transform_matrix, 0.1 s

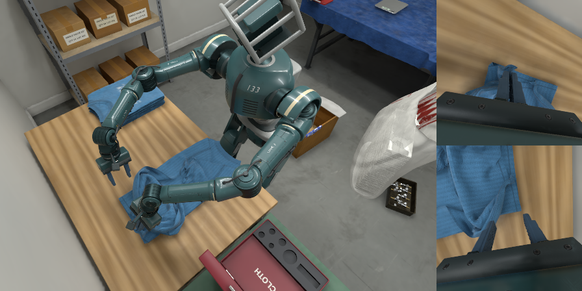R 627 -122 938, 11 19 -98, 99 0 11, 54. L 669 72 889, 37 -15 -92, 8 -98 19, 4. Base. Camera 696 541 1871, -39 -46 -80, -76 65 0
right matrix: -0.016 0.994 0.107 0.627 0.982 -0.005 0.187 -0.122 0.186 0.108 -0.977 0.938; gripper: 0.054
left matrix: 0.926 0.075 0.369 0.669 0.139 -0.979 -0.149 0.072 0.350 0.189 -0.917 0.889; gripper: 0.004
base: 0.000 0.000 0.000

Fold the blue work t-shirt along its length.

left matrix: 0.918 0.089 0.386 0.671 0.167 -0.970 -0.175 0.093 0.359 0.225 -0.906 0.895; gripper: 0.006
